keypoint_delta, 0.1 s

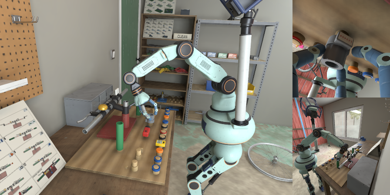R 49 464 992, 53 84 -10, 18 0 98, 48, tips 0 -38 147, 25 14 147, -25 14 147. Base. Camera 1410, 2 34 94, 100 -5 0

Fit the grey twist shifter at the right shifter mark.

R500500501503501514498501487t500498499i489494500m511494500 B500500500
